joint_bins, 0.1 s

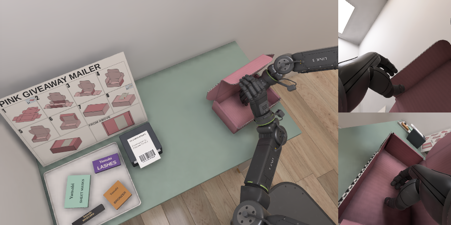R joints 82 17 -123 58 -31 35 108, 572 -41 795, -5 2 -100, 20 98 1, 29, tips 13 19 104, 18 60 106, 4 60 105, -10 61 102, -23 62 92. L joints 37 22 -71 90 -86 -67 111, 592 36 989, 100 -3 -9, -9 1 -100, 32, tips 13 -19 104, 16 -63 106, 3 -63 105, -10 -63 103, -22 -64 92. Torso joints 728. Base. Camera 372 501 1738, 34 -24 -91, -58 -81 0

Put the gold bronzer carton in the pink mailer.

128 128 128 128 128 128 128 102 128 128 128 128 128 128 128 128 128 128 128 128 128 128 128 127 129 128 133 129 128 124 144 128 128 128 128 128 128 128 128 128 128 127 128 128 128 128 128 128 128 128
